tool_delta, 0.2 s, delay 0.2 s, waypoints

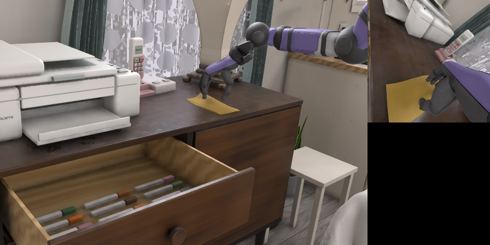R 122 357 1256, -1 100 1, -98 -1 19, 45, tips 14 18 122, 21 77 123, 4 79 124, -13 78 120, -28 79 107. Base. Camera 1123, 2 34 94, 100 -7 0

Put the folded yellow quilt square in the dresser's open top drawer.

R517481492498497532499t501500500i500500500m500500500r500501500l500500500
